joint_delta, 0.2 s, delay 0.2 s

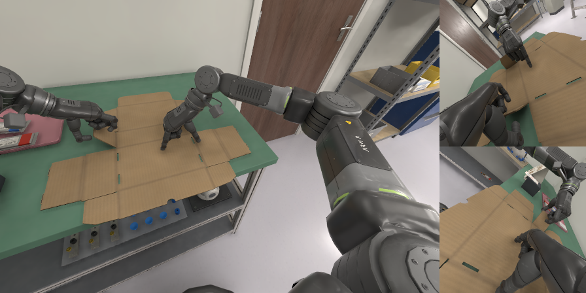R joints 95 48 -85 87 111 -66 -46, 547 -181 19, 0 -4 -100, 18 98 -4, 71, tips 15 -12 123, 15 104 124, 6 44 74, -10 40 66, -22 39 59. L joints 92 8 -64 33 107 -79 -69, 661 24 40, 0 -14 -99, -3 99 -14, 28, tips 16 -17 106, 16 -77 107, 6 -44 75, -10 -40 66, -21 -39 60. Torso joints 180. Base. Head -32 38. Camera 152 -46 442, 56 -41 -72, -52 -85 9

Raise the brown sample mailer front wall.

R487498487494499519486500t500500500i500502500m500500500r500501499l500500499 L503484478509516528522499t500500500i500500500m500500499r499500500l500500500 B500500500
